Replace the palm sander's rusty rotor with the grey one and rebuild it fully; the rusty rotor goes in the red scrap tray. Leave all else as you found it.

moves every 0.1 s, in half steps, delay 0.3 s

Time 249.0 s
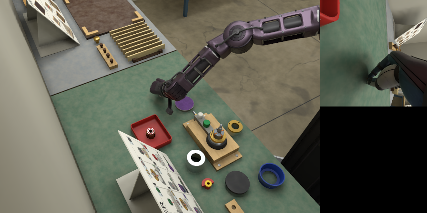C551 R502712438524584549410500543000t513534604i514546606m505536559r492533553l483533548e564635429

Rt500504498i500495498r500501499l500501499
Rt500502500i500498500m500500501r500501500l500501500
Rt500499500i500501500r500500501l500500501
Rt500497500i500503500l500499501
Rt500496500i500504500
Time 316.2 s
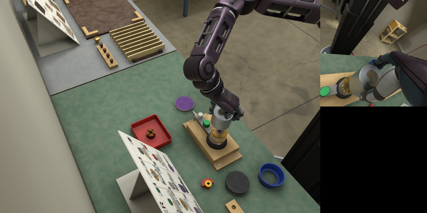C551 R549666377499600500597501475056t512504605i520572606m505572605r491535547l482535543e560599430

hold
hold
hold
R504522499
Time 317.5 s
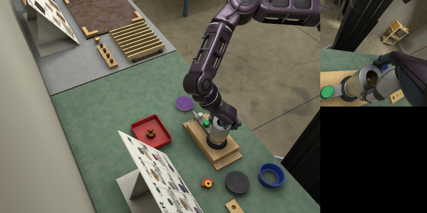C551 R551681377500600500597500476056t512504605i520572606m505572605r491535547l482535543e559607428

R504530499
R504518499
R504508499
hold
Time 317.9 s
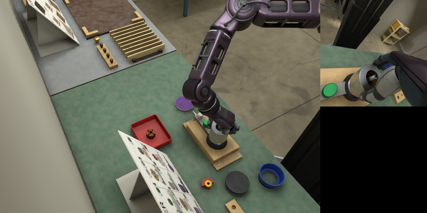C551 R551688377500600500597500476056t512504605i520572606m505572605r491535547l482535543e559612426

hold
R502502499501546502500t501519499i499492499m500491498r500501500
R504502499501592502500e517506585
R503502501500622500500
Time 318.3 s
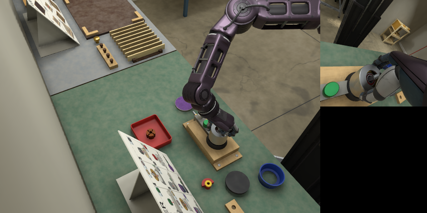C551 R551689377500600500597500476056t512503605i520572606m505572605r491535547l482535543e559612426

R503502501498624501500
R503502501500618500500
R502502499500614500500t504519499e525476564
R502502499498592501500
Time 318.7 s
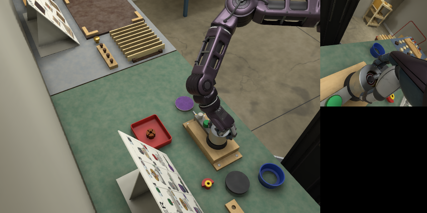C551 R551689377500600501569501427055t511504604i520571605m506572605r491536547l482535543e563612442

R504500499498564501500
R504500501497544499500
R504502501499534498500e494458481
R504502501500532500500e495470485
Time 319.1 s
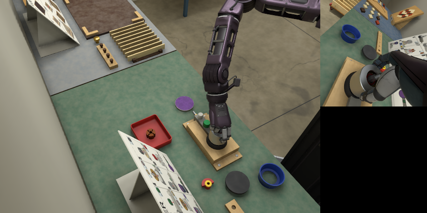C551 R550689377499600501508501400055t512504605i520572605m505572605r491536547l482535543e566606449

R508502499500530500500e502498506
R508502499499532498500
R506502500499536498500
R504502501502556499500t506519499i499492500m500490499
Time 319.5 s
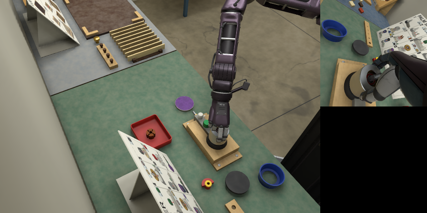C551 R550689377500600500486500401055t512504604i520572605m505572605r491536547l482535543e565601447

R504502501503580501500
R504500501501604502500
R504500499499618503500e493554477
R504500499499614503500
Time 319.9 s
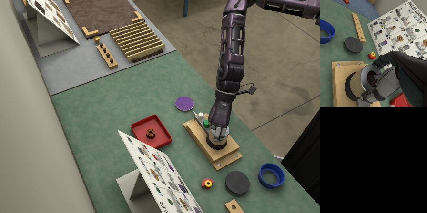C551 R551689377501600501458501409055t511504604i520572605m505572605r491536547l482535543e569612455

R505500496499598503500e475528441
R505500496500582500500e473506435
R506502494499574498500e462458407
R506502494501582497500e455408365
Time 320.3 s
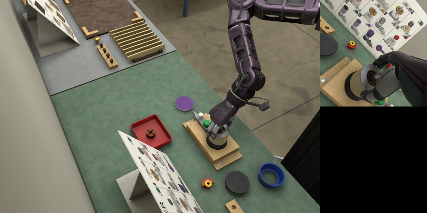C551 R550689377500600500412500452055t513505605i520573605m505573605r491536547l482535543e567619451

R505500496503596501500
R502500499503610501500t505516499i499489499m500487498e485402335
R502500499503620501500e502436363
R502498499502600499500e508470407
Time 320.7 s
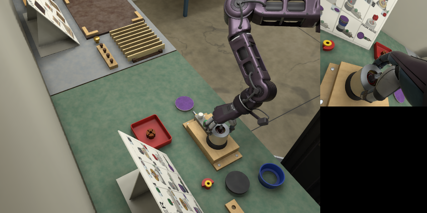C551 R551689377501600499401501511055t512506605i520574605m505574605r491536547l482535543e559608426

R503498497502558499500
hold
Rt502517499i499490500m500489499
hold
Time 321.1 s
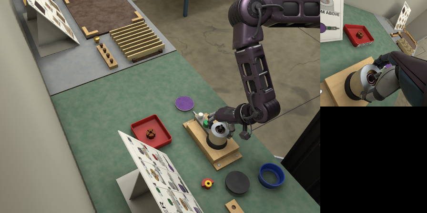C551 R551689377500600499427500568055t513505605i520573605m505573605r491536547l482535543e559599408

Rt500513499i499493500m500492499
R503500497t500504500i500497500m500497500e502494493
Rt500499500i500501500m500501500e504490486
R501498497500498500500t501497500i500503500m500503500
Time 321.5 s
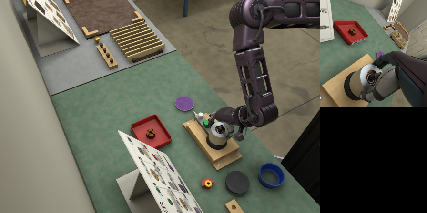C551 R551689377500600500433500574055t514505605i520573605m505573605r491536547l482535543e559599407

Rt501495500i500505500m500504500e503486491
R499500498t500488500i500513500m501513500r500500501l500500502
R500500500500492500500t499490500i500510500r500498505l500499503
R502500499500454500500m501507500r500499504l501498505
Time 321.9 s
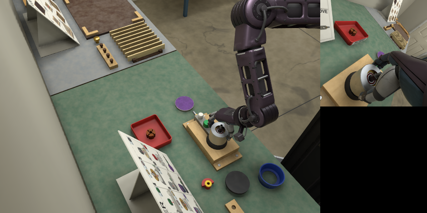C551 R550689377500600500432500574061t514502604i520576605m504575605r491536547l482535543e560598405

R503500501500410500500t499499500l500499503e496490545
R504500501499382498500r500500502l500500503e493508588
R504500501499374498500e494530632
R504498499500374500500r500500502l501500502e504546658
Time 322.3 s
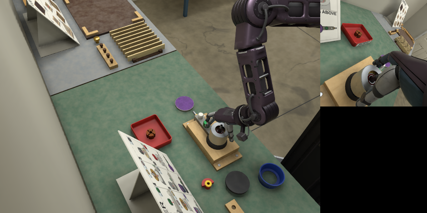C551 R550690377501600500415501553081t513492604i519584606m506587605r491535551l482533547e560595407

R503498501498376501500r500500502e522552661
R504498499498376501500e535548648
R502498499498374501500r500500501e540534624
R503500501498376501500r500500501e531508578
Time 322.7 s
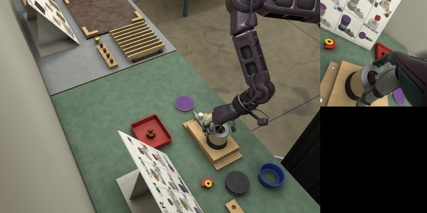C551 R550690377502600501401502483081t513492604i519584606m506587605r491534553l482533549e559600426

R501500502498384501500e514478531
R499498498496410501500e499466490
R496494495496440501500
R497496499498462501500
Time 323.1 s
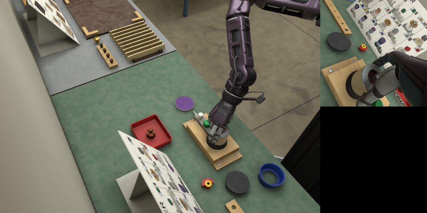C551 R551690377501600502453503412081t513492604i519584606m506587605r491534555l482533550e566604449

R499496498500470500500
R500500500500470500500e499514504
R501500497500470500500
R504500499500468500500
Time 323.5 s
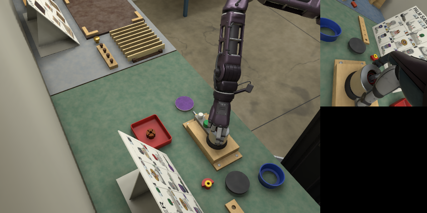C551 R550690377500600501481501402081t513492604i519584606m506587605r491534555l482533550e565600446

R504500499500466500500
R504500499500444500500
R504498499500418500500
R504498499500394500500t500506501i501498500m500495500e485540461
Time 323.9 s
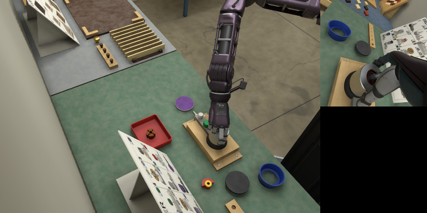C551 R550690377500600501501501400081t513492604i519584606m506587605r491534555l482533550e565604448

R501498497499384498500i501498500
R501498496499376498500t500512500i500492499m500488500e471522409
R501498497500374500500t500503500i500502499m499500500
R503498497501398502500t500505500i500502499m500498500r500500499
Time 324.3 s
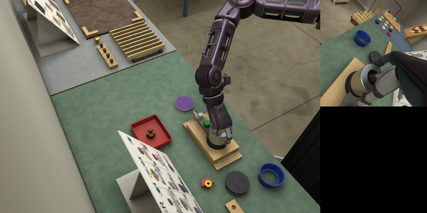C551 R550690377499600501554501416075t513495605i520582607m506584605r491534555l482533550e565613446

R504500499501446502500t500513500i500497500m500493499r500500498l500500498
R503500501503506501500t500503499i500493499m500495500r500499501l500500501e501492502
R503500501503566501500t499498499i500498499m500501500l500500501e510488549
R503500501503606501500t501505500i500504500m500499500r500500501l500500501
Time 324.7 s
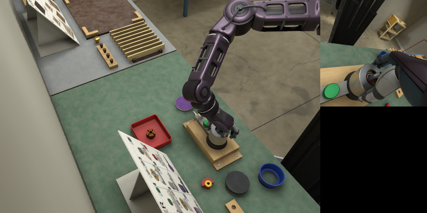C551 R550689376500600499596500472065t513503605i520581606m505579605r491534555l482533550e560617430

R503500501500624500500t501513500i500500501m500495499r500500498l500500498e527484598
R503498501498622501500t501518500i499496501m500492499l501500498
R504498499500616500500r500500497l501500498e523468564
R506498498501604502500t503517499i500493500m500489499l501500498
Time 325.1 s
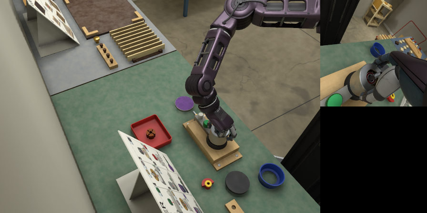C551 R550690377499600501575501434060t512504604i520578606m505575605r492534555l482533550e561616436

R505498496498578501500t503517498r500500498
R505498496496554501500r500500498l500500498e498454494
R503498497498538501500i499495500r500500498l500500498
R504498499500534500500t503518498r500500498e493458479
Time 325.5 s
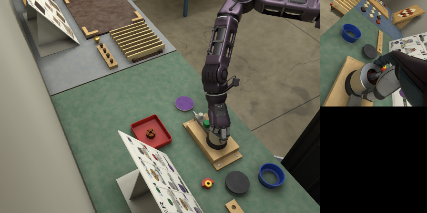C551 R550690377500600502508502400055t511507605i520575606m505574605r492533552l483533547e566608449

R505498496500532500500
R507498496497532499500t502517499i500496500r500501498l500501498
R505498496498534501500t503516499i500497500m500492499
R505498496500548500500t504514499i500498500m500493499
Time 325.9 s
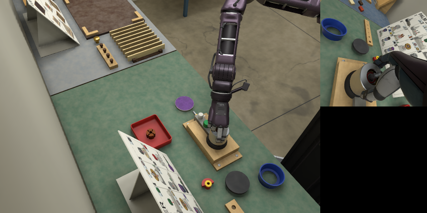C551 R550690377500600502487502401055t512506605i520575606m505574605r492533550l482533545e565601446

R505498496501574502500r500501499l500501499
R503498497501600502500t504513499i500498500e511562515
R503496497499618503500m500493500
R503496495497618503500t504511500i500498500m500494500r500501499e482538456
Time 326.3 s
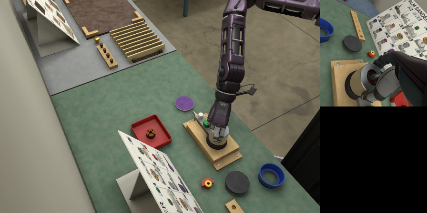C551 R550690377501600502461502408056t511506604i520575606m505574605r492534548l482534543e567608452

R502496493497602503500t503509500i500499500
R502498493499582503500e477518442
R504498492500570500500t503510500e470484428
R504500492500574500500t503512500i500498500m500493499e456420384
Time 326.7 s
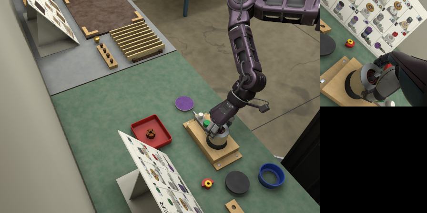C551 R550690377501600501410501457056t512506604i520576606m505574605r492535547l482535543e567619451

R502498493500588500500
R497496497503604501500t504513499i500495500m500489499
R497496497503614501500t505513499e496422356
R497496499503612503500t503510500i500496501m500493500e506446381
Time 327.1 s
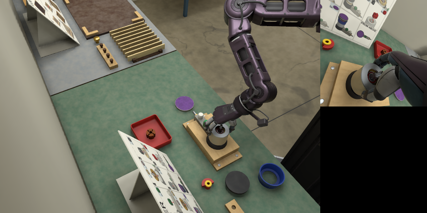C551 R551690377502600499400502505056t511507604i520576606m504575605r492536547l482535543e562616437

R499496498501576502500t501503500i500499500m500499500e509466424
R499498498501522502500t499499500i500502500m500502500
R497498499500456500500t500497500i500504500m500504500e504478499
R500498500500408500500t501494500i500506500m500506500
